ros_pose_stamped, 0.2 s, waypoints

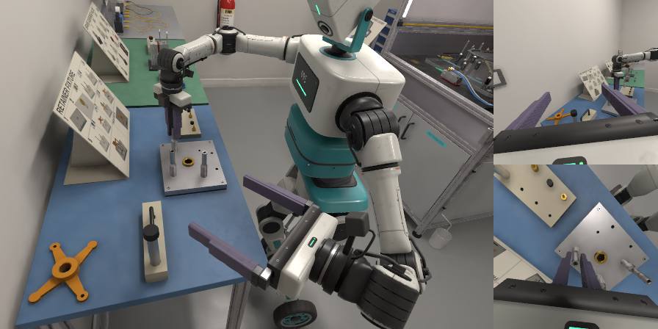R 520 -116 101, 0 0 -100, -69 72 0, 22. L 396 435 344, 73 -68 -7, -68 -73 2, 128. Base. Camera 446 761 709, -17 -75 -64, -99 13 11
right_pose: {position: {x: 0.5197, y: -0.1160, z: 0.1007}, orientation: {x: -0.375, y: 0.927, z: 0.001, w: 0.002}}
right_gripper: {position: 0.0223}
left_pose: {position: {x: 0.3963, y: 0.4350, z: 0.3436}, orientation: {x: 0.684, y: -0.260, z: 0.632, w: 0.255}}
left_gripper: {position: 0.1280}
base: {forward: 0.0000, left: 0.0000, turn_left: 0.000}

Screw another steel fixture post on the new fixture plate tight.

right_pose: {position: {x: 0.5198, y: -0.1159, z: 0.1005}, orientation: {x: -0.371, y: 0.929, z: 0.001, w: 0.002}}
right_gripper: {position: 0.0003}
left_pose: {position: {x: 0.3963, y: 0.4350, z: 0.3436}, orientation: {x: 0.684, y: -0.259, z: 0.633, w: 0.254}}
